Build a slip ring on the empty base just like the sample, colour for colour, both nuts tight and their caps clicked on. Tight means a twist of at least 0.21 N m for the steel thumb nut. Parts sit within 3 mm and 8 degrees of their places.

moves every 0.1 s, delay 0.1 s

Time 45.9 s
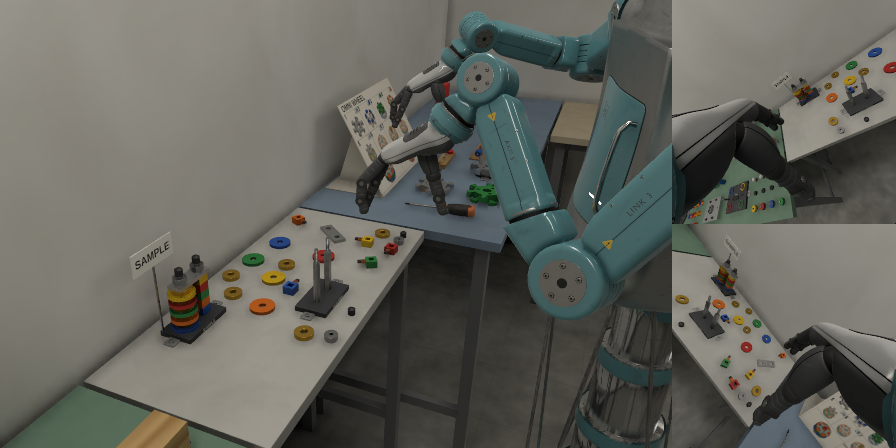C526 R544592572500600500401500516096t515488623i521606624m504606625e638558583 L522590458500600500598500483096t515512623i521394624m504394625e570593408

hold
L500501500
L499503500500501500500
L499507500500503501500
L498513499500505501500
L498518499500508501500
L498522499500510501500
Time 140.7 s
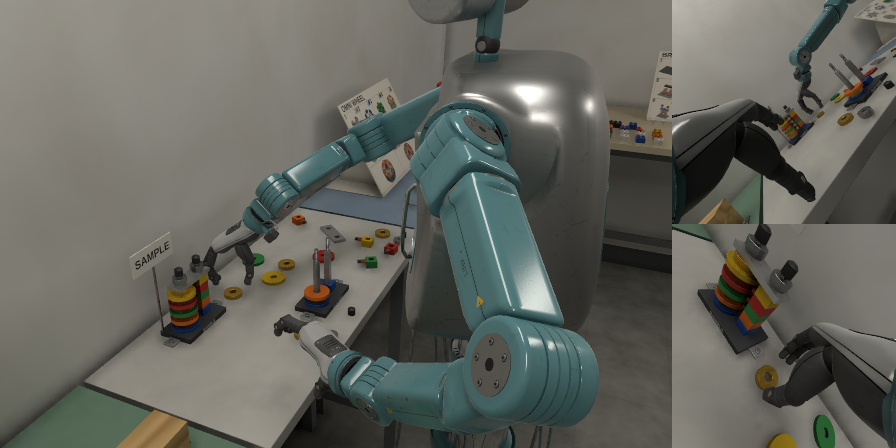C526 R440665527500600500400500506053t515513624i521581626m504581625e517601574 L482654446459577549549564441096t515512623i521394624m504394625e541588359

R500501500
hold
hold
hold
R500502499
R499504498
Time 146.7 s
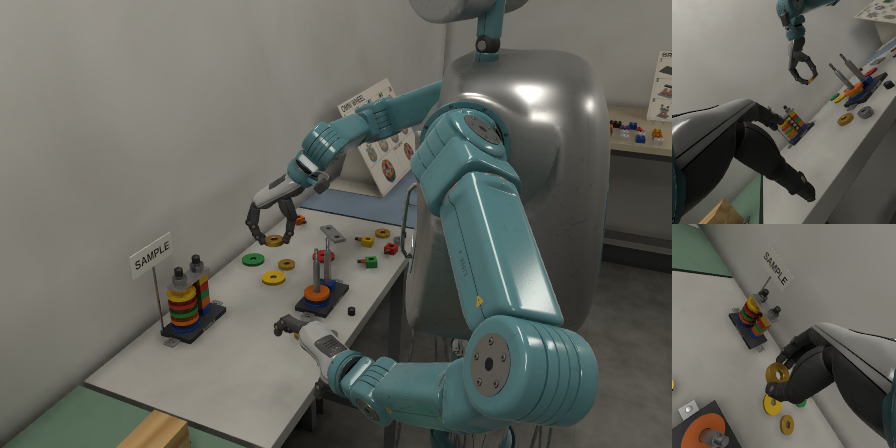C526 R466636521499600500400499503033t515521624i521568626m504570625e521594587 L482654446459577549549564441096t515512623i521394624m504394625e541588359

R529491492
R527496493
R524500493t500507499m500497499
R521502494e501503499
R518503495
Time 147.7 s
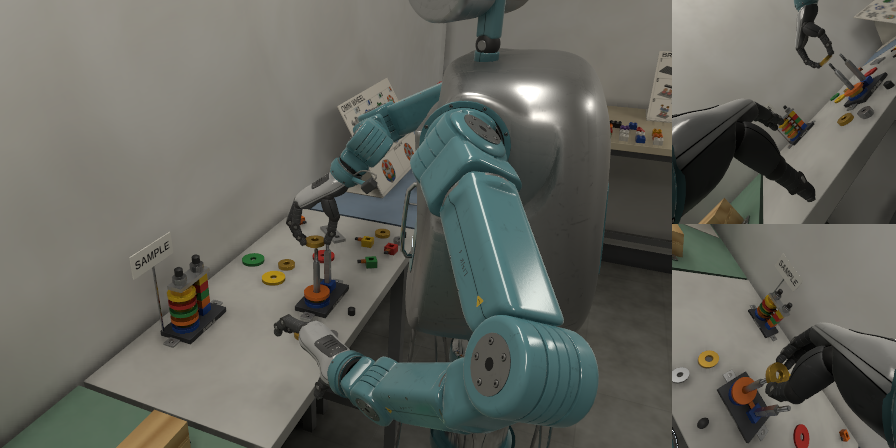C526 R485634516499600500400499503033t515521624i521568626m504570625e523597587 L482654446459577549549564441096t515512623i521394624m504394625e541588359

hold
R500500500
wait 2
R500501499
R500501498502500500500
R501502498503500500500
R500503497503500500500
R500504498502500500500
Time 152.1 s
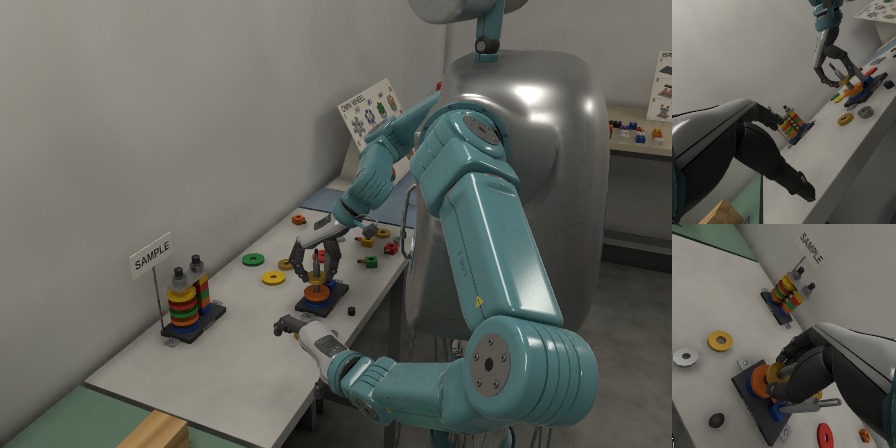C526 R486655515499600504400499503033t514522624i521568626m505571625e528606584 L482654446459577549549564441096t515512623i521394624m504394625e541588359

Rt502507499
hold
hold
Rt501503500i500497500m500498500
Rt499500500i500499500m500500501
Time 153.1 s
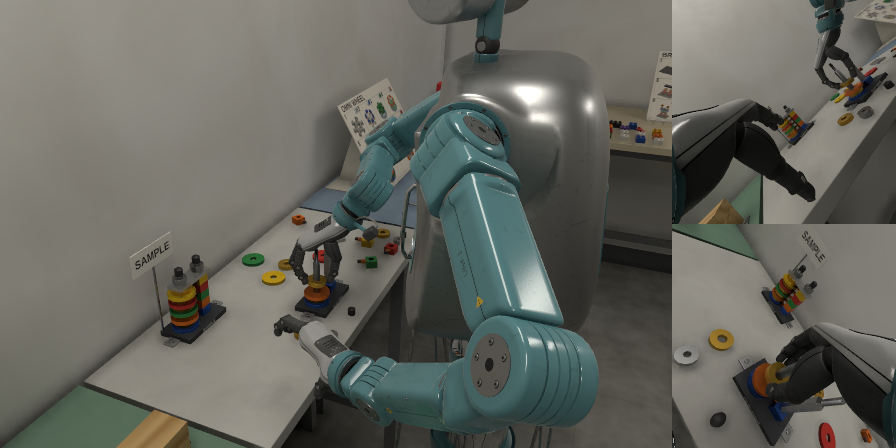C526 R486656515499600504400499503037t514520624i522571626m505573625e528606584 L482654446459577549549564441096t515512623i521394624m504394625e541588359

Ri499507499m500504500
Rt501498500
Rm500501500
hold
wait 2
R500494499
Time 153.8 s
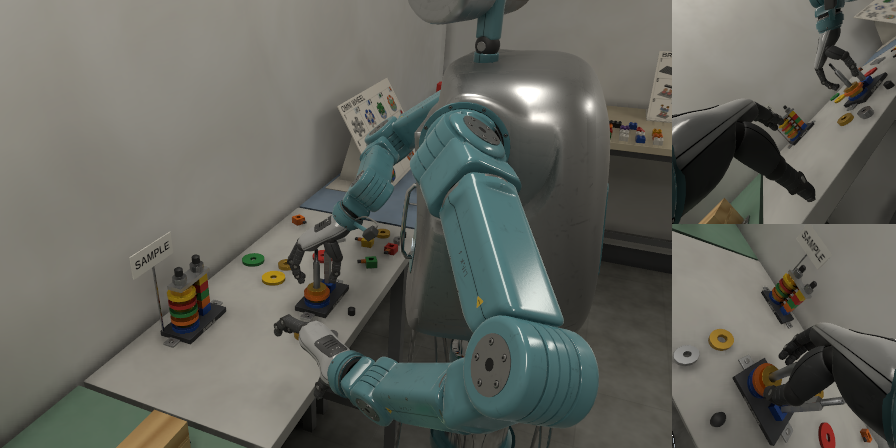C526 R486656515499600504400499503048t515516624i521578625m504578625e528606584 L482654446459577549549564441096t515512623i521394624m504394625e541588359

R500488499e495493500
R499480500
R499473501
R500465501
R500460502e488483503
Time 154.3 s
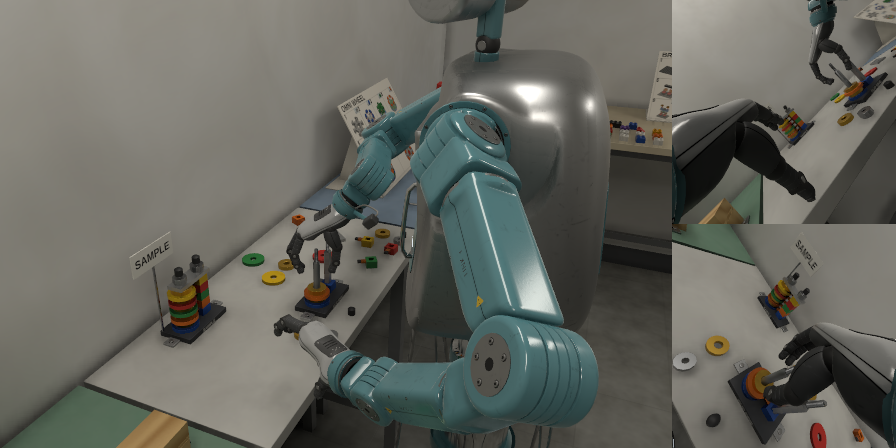C526 R486648515499600504400499503048t515516624i521578625m504578625e526603584 L482654446459577549549564441096t515512623i521394624m504394625e541588359

R497464510500499500500
R492472521500498500500
R488484532499496499500
R485493539498496499500
R484499543498495500500
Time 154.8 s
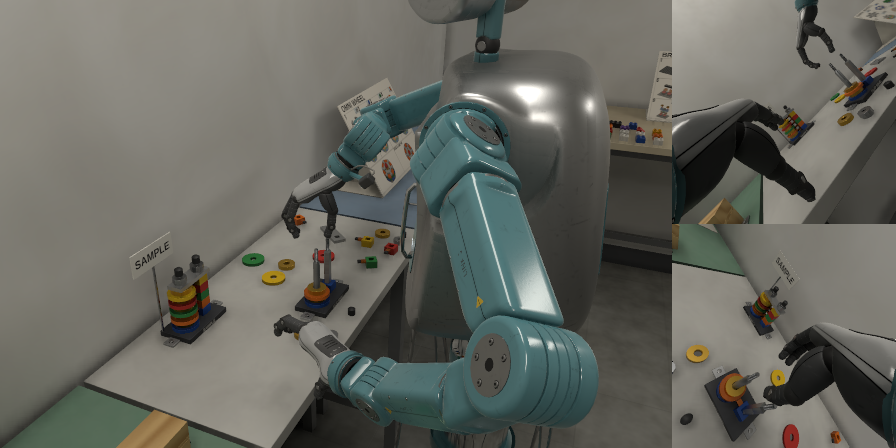C526 R483632523499600503400499500048t515516624i521578625m504578625e526594592 L482654446459577549549564441096t515512623i521394624m504394625e541588359

R485501543499495500500i500499500
R488503544499494500500e533483528
R490505545499493500500i500500501
R492508547499492500500t500501500i500499500m500499500
R493509548499491500500i501500500m499500500
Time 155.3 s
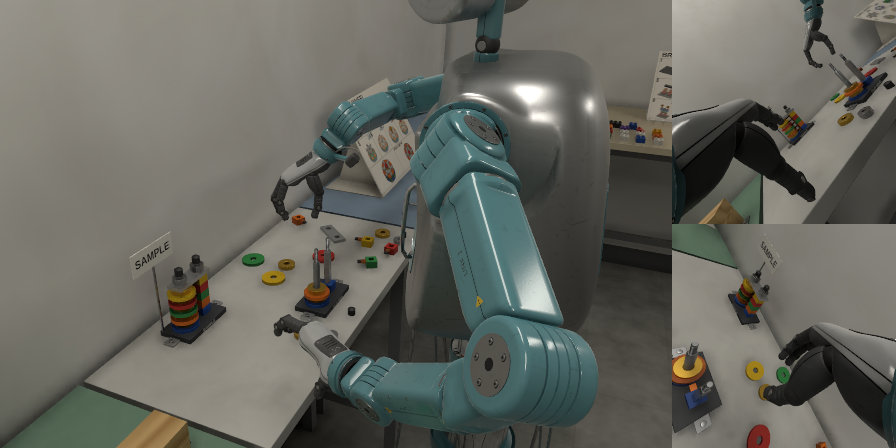C526 R476633545500600501401500489048t515516624i521578625m504578625e543585608 L482654446459577549549564441096t515512623i521394624m504394625e541588359

R496510547500490500500t500505500i500497500m500499500
R498511545500490500500t500501500i500499500m500498500
R499512544500490500500t500503500i500497500
R498512544500490500500t500499500i500499500
R497511544500489500500
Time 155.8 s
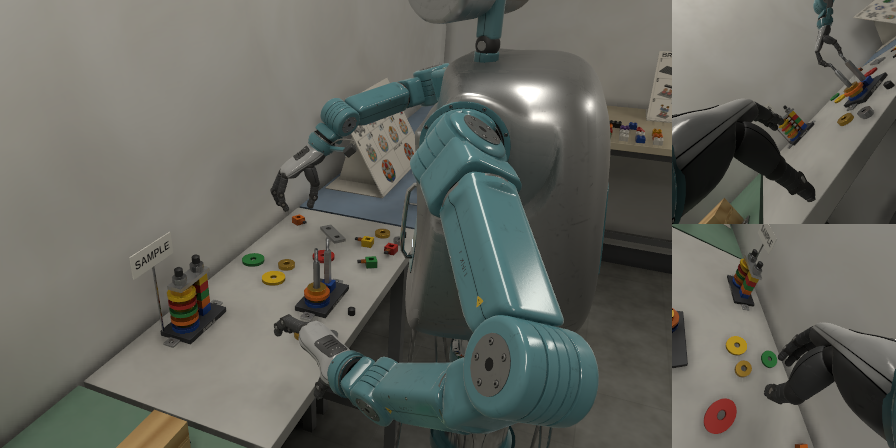C526 R474639569500600500404500472043t515518624i521576625m504576625e558579615 L482654446459577549549564441096t515512623i521394624m504394625e541588359

R497511544501489500500t499500500
R497511544501489500500m500499500
R497512544500489500500t500501500m499500500
R496511544500489500500t501504500i500497500m500499500
R495511544500489500500t501500500i500499500m500501500
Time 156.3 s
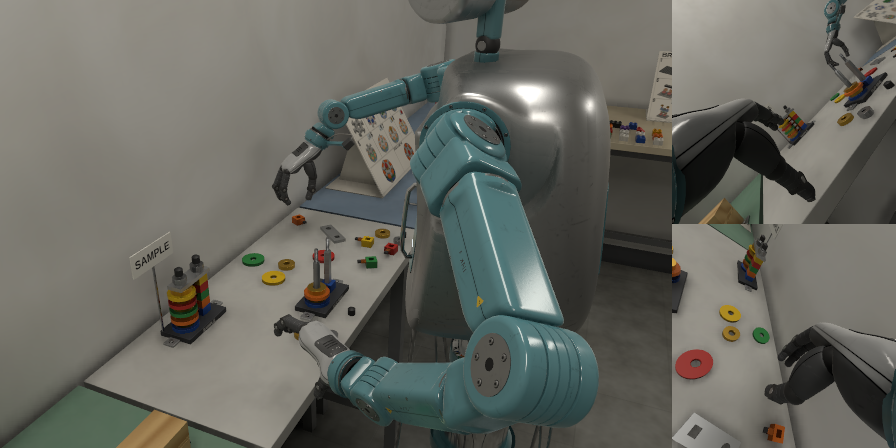C526 R473645593500600500411500454042t515518624i521575625m504576625e561578616 L482654446459577549549564441096t515512623i521394624m504394625e541588359

R495512541501490500500t500501500m500499500
R496515538501491500500t500499500m500499500e482509493
R498520530501492500500
R499523521500494500500
R500525513
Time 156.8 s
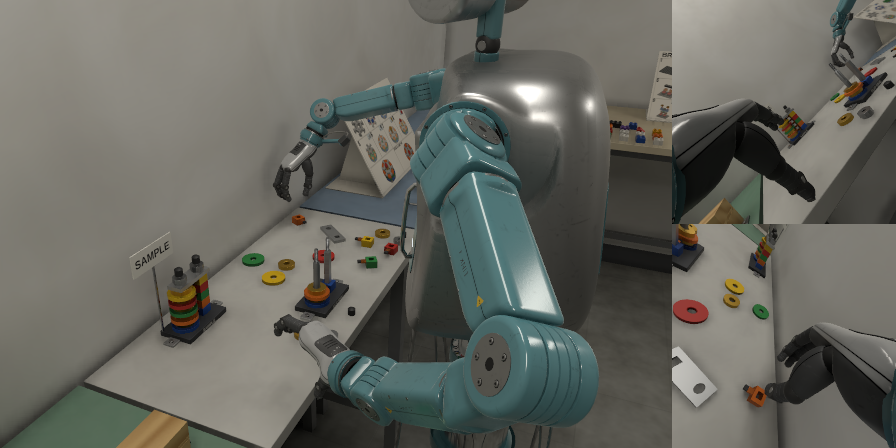C526 R470651612500600500419500441040t515519624i521574625m504575625e554583613 L482654446459577549549564441096t515512623i521394624m504394625e541588359

R501523507501499500500
R501518503
R500512501
R500506501
hold
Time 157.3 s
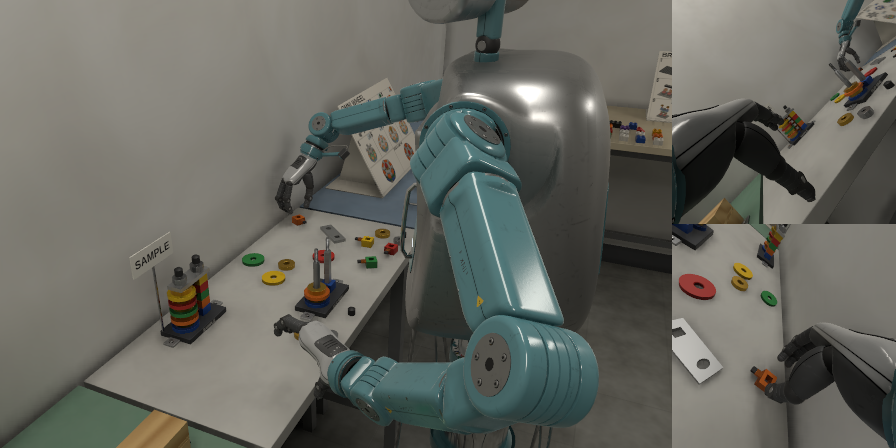C526 R471662617500600500422500437040t515519624i521574625m504574625e549589609 L482654446459577549549564441096t515512623i521394624m504394625e541588359

R500500500
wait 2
R501502500
R501505501
R501509501
R501511500500501500500
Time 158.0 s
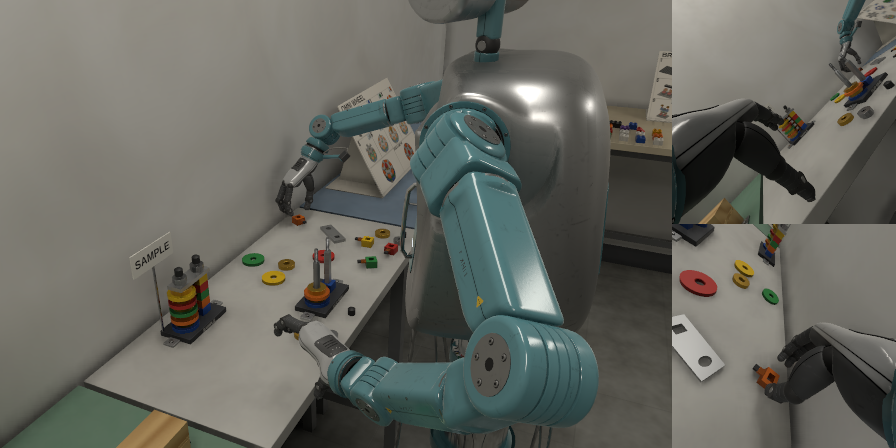C526 R471664617500600500422500437040t515519624i521574625m504574625e548590609 L482654446459577549549564441096t515512623i521394624m504394625e541588359

R502511500
R501510500
R500508501
R500505501
R500503501
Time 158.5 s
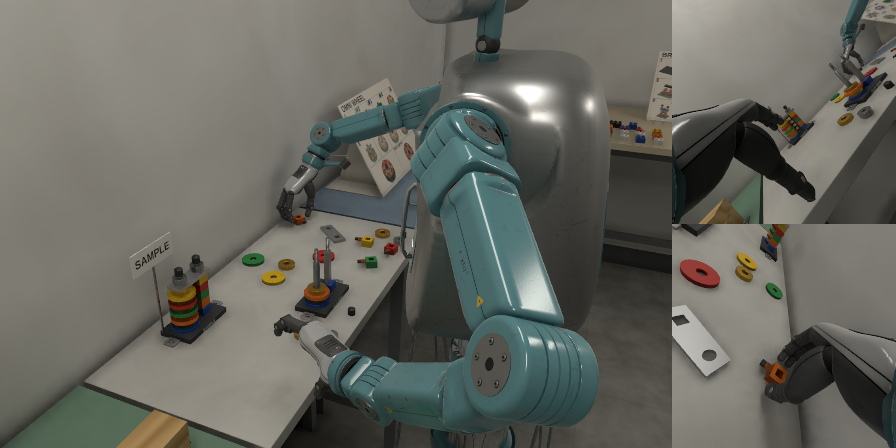C526 R471669617500600500422500438040t515519624i521574625m504574625e547593607 L482654446459577549549564441096t515512623i521394624m504394625e541588359

R500502500
hold
R501501500
hold
hold
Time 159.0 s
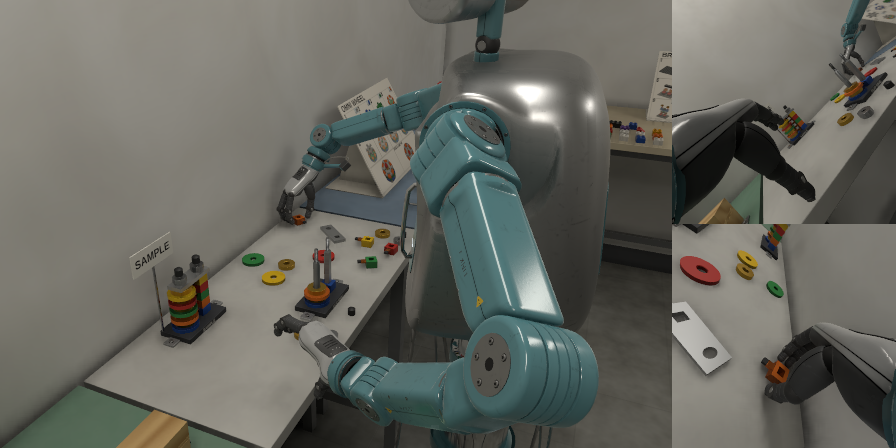C526 R471670617500600500422500438040t515519624i521574625m504574625e547593607 L482654446459577549549564441096t515512623i521394624m504394625e541588359

hold
Rt500505500i500495500m500495500
hold
Rt500505500i500495500m500495500
Rt500504500i500495500m500495500
Rt500504500i500495500m500495500
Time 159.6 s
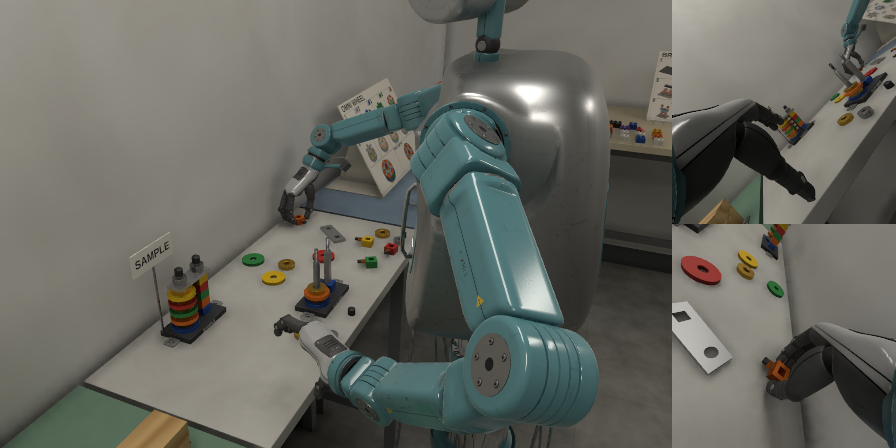C526 R472670617500600500422500438030t515524624i521569625m504569625e547593607 L482654446459577549549564441096t515512623i521394624m504394625e541588359

Rt500504500i500495500m500495500
Rt500504500i500494500m500495500
Rt500501500i500499500m500499500
Rt500506499i500497499
Rt500510497i500495498m500499499
Rt501512497i500494498m500497499
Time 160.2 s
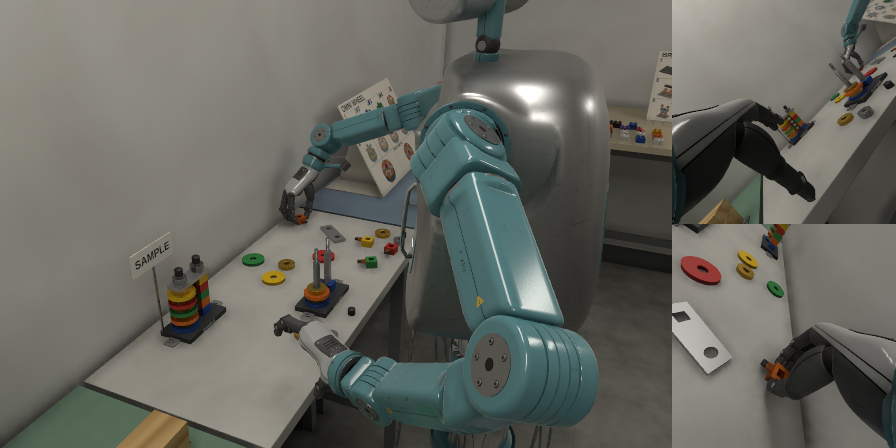C526 R472670617500600500422500438024t515526625i521564626m504565626e547593607 L482654446459577549549564441096t515512623i521394624m504394625e541588359

Rt501510497m500497498
Rt501511498i499492498m500495499
hold
Rm500495499
hold
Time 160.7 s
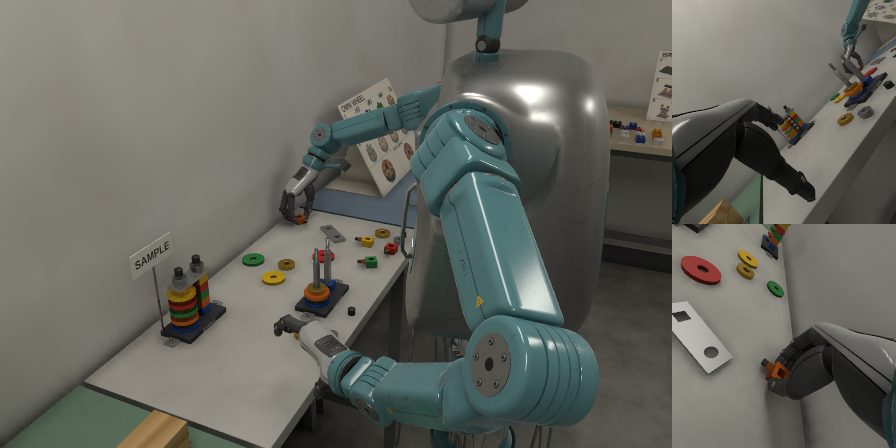C526 R472670617500600500421500438022t515528624i521564626m504565625e547593607 L482654446459577549549564441096t515512623i521394624m504394625e541588359

hold
hold
R500497499
R501493499
R502486498
R503481497500501500500e512486511
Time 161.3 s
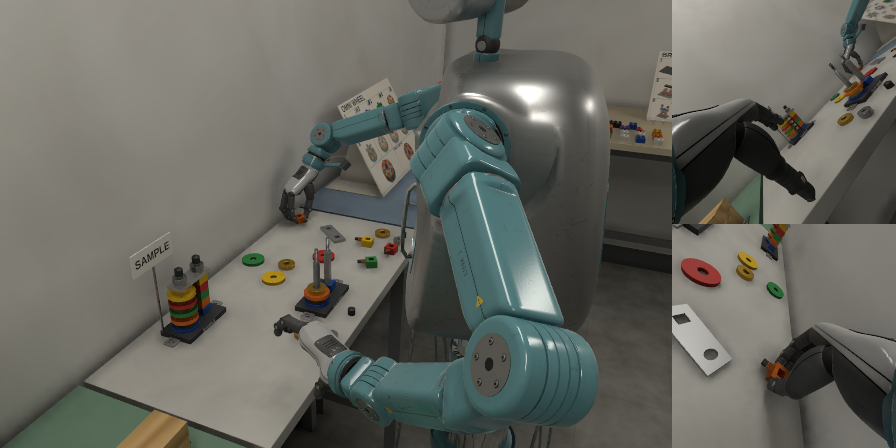C526 R472669617500600501422500438022t515527625i521564626m504564626e548592608 L482654446459577549549564441096t515512623i521394624m504394625e541588359

R503476493500502500500
R504472487499504500500
R505472477499508500500
R506474468500512500500
R507478461500515500500
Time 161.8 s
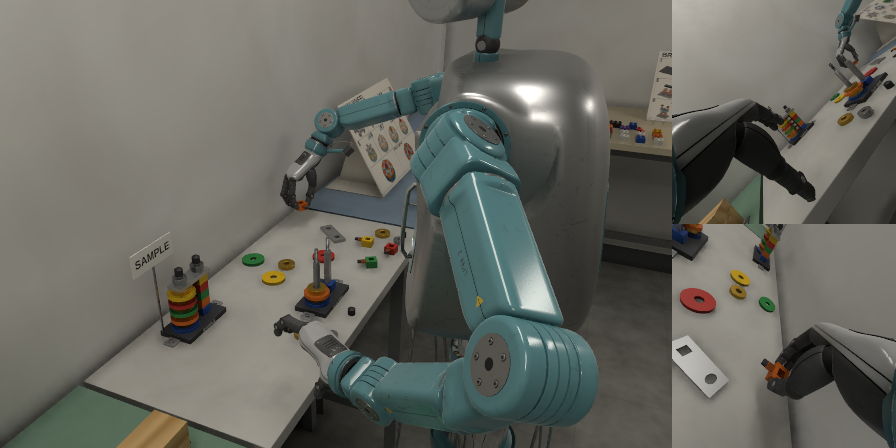C526 R474656611500600500418500443022t515527625i521564626m504564626e557584614 L482654446459577549549564441096t515512623i521394624m504394625e541588359

R508481458499517500500
R508483456499517500500
R507483455499517500500
R506483456499517500500
R505483457499518500500
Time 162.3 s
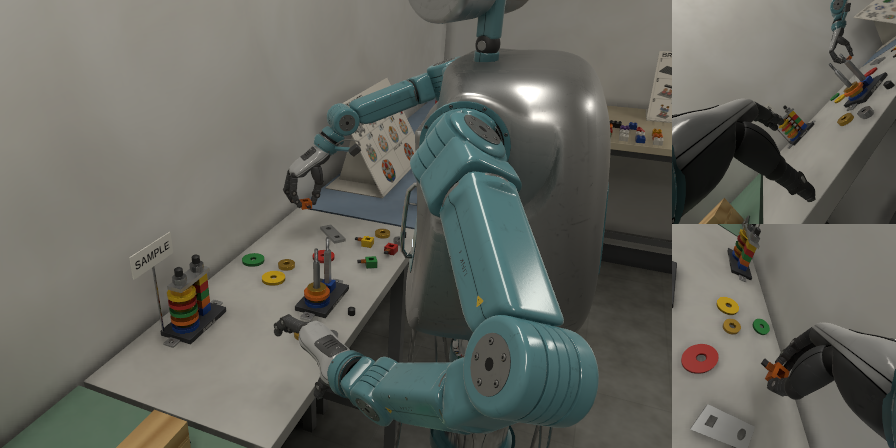C526 R477647592500600501406501466022t515527625i521564626m504564626e566577617 L482654446459577549549564441096t515512623i521394624m504394625e541588359

R506484457499518500500
R506484456499518500500e482507496
R506483456499518500500
R506483456500517500500
R508487457500516500500
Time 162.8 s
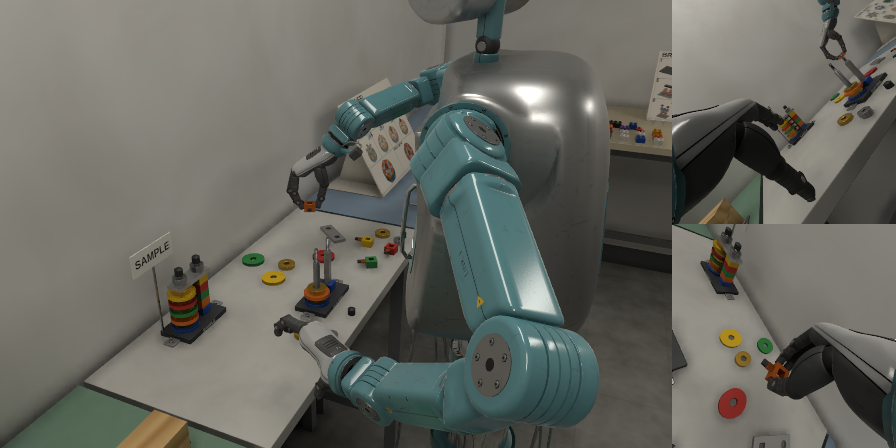C526 R481637567500600500400500501022t515527625i521564626m504564626e560580616 L482654446459577549549564441096t515512623i521394624m504394625e541588359

R509490458500515500500
R510493459500513499500
R510496461500512499500
R510499465500510499500e464515473
R510500468500508500500
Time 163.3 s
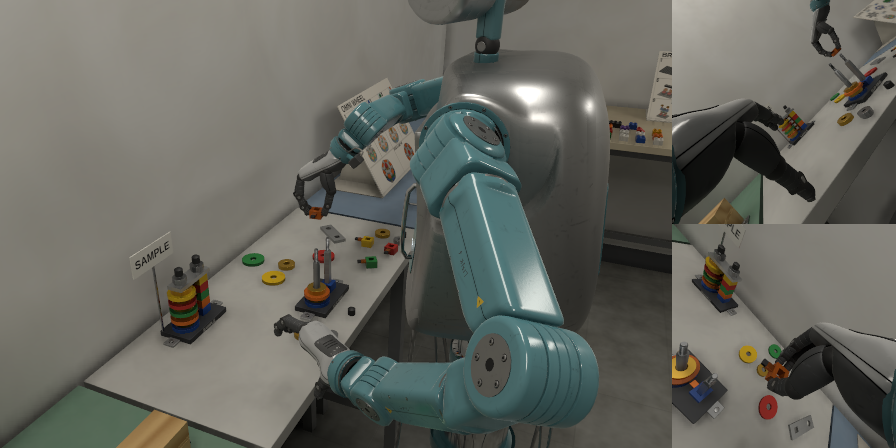C526 R486632545500600499404500526022t515527625i521564626m504564626e540589606 L482654446459577549549564441096t515512623i521394624m504394625e541588359

R508500472500506500500
R506502475500505499500
R505502480500504499500
R504502485500503500500
R503503490500502500500
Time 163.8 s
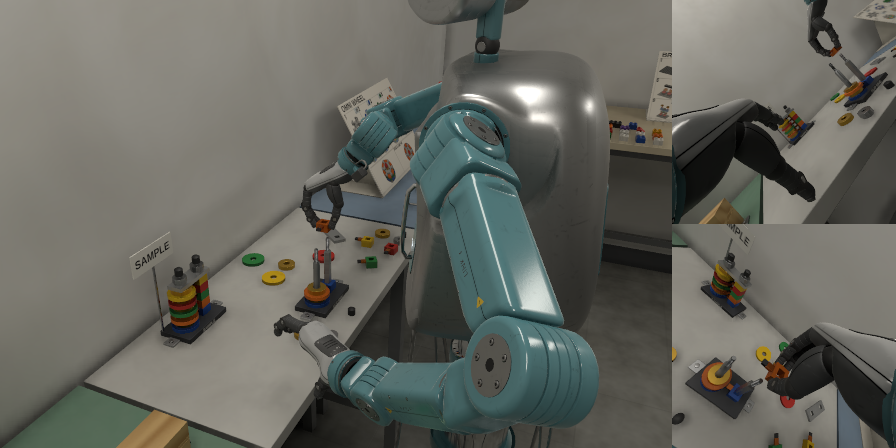C526 R489633532501600499407501537022t515527625i521564626m504564626e528596593 L482654446459577549549564441096t515512623i521394624m504394625e541588359

R502504494
R501503497500501500500
hold
hold
hold
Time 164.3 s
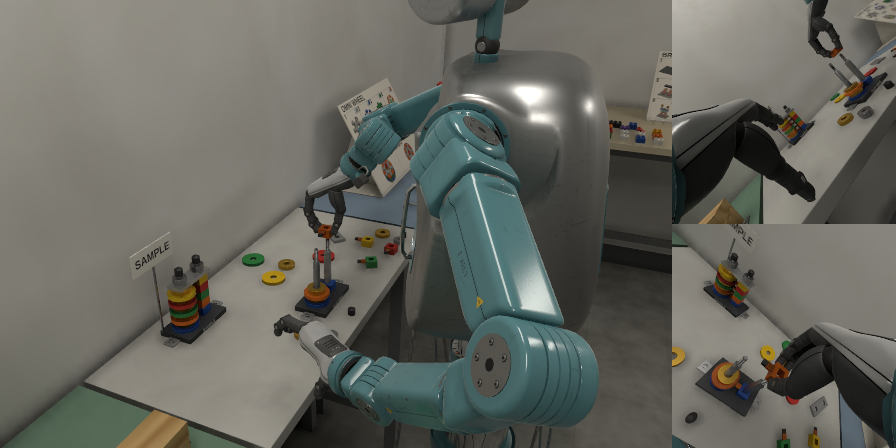C526 R491634528500600499408501540022t515527625i521564626m504564626e526598589 L482654446459577549549564441096t515512623i521394624m504394625e541588359

hold
R500500500501500500500
R501502500
R501503500
R501504500
R500505500
R500506500
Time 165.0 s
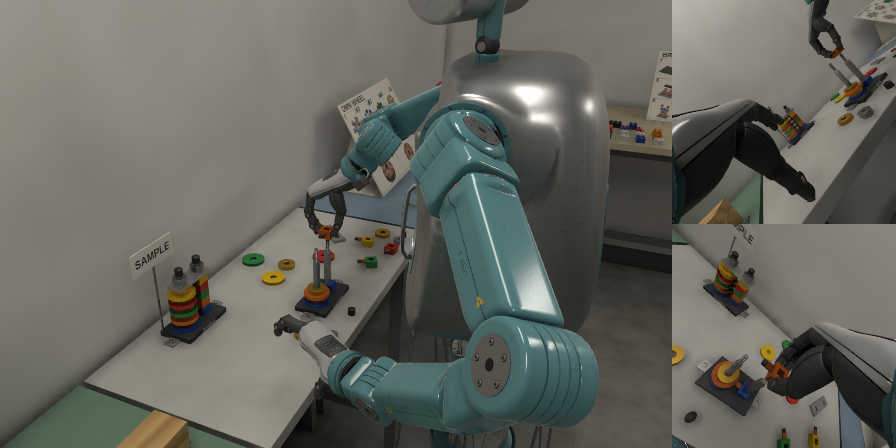C526 R491635528500600500408500540022t515527625i521564626m504564626e526599589 L482654446459577549549564441096t515512623i521394624m504394625e541588359

R500506500
R500506500
R500506500
R500506500e501499500
R500506500
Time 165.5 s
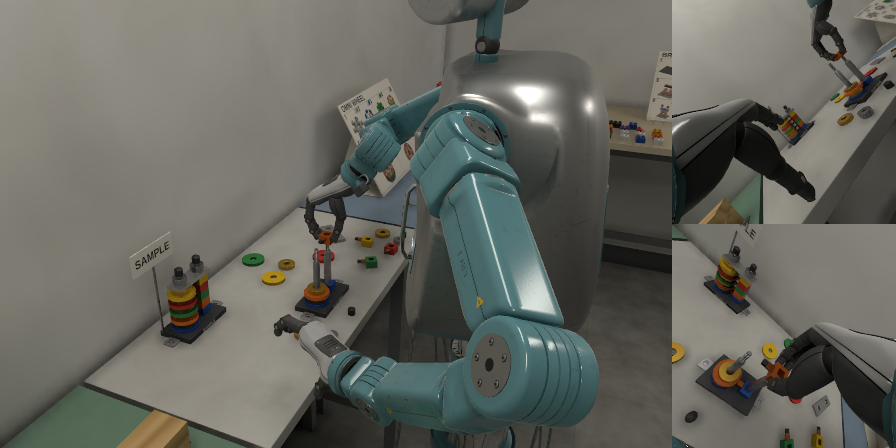C526 R491638528500600500408500540022t515527625i521564626m504564626e527600589 L482654446459577549549564441096t515512623i521394624m504394625e541588359

R500506500
R500506500
R500505500
R500505500
R500505500
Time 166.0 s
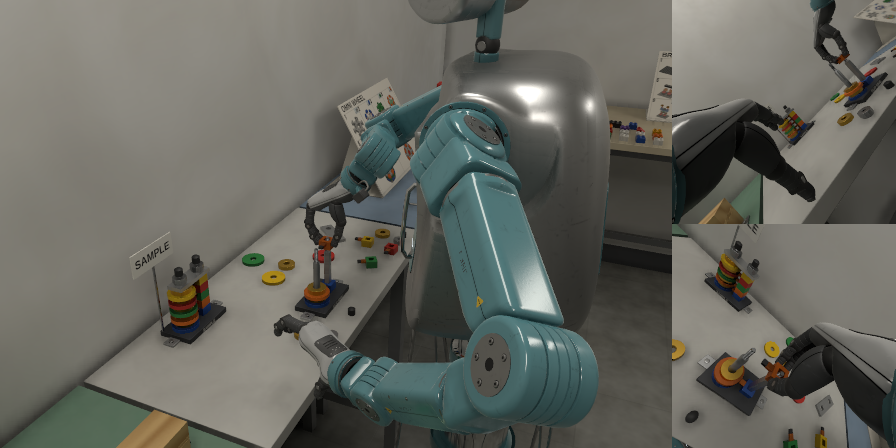C526 R491641528500600500408500540022t515527625i521564626m504564626e528600589 L482654446459577549549564441096t515512623i521394624m504394625e541588359

R500505500
R500505500
R500505499
R500506500
R500506500
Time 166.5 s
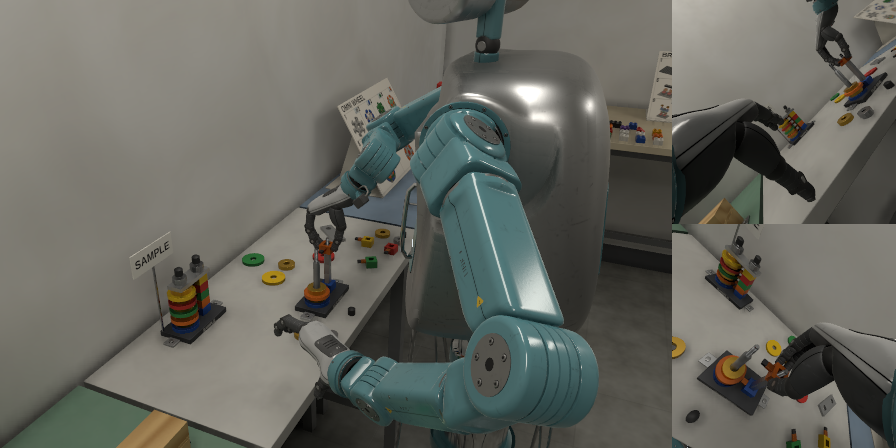C526 R491644528500600500408500540022t515527625i521563626m504564626e529601589 L482654446459577549549564441096t515512623i521394624m504394625e541588359

R500507501
R500506500
R500506500
R500505500t500512497i500494498m501496498
R500505501
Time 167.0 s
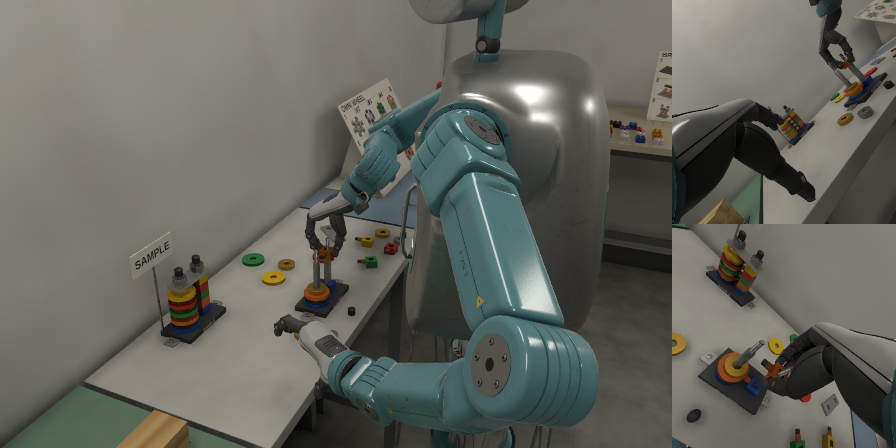C526 R491647528500600500408500540022t515527625i521563626m504564625e530603589 L482654446459577549549564441096t515512623i521394624m504394625e541588359

R500506501
R500506501
R500506501
R500506501
R500506500
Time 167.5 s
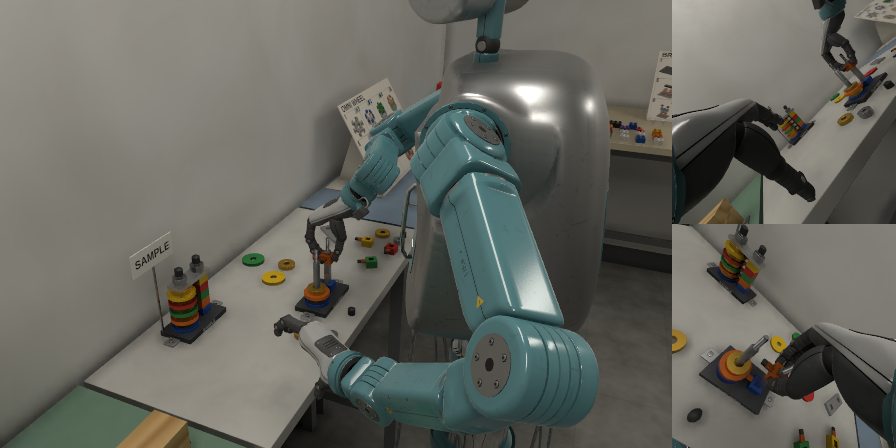C526 R491650528500600500408500540022t515527625i521563625m504564625e531604589 L482654446459577549549564441096t515512623i521394624m504394625e541588359

R500505500e499499500
R500505500
R499506501
R499507501
R499506501
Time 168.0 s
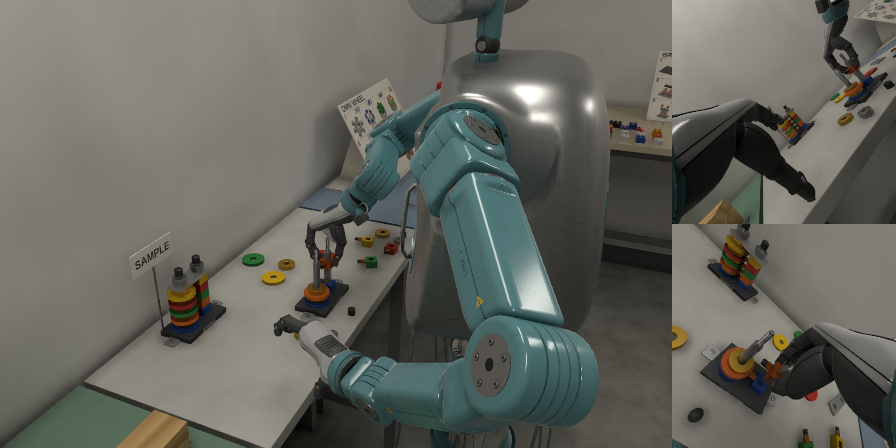C526 R491653528500600500408500540022t515527625i521563625m505564625e531604589 L482654446459577549549564441096t515512623i521394624m504394625e541588359

R499506501
R500505501
hold
hold
hold
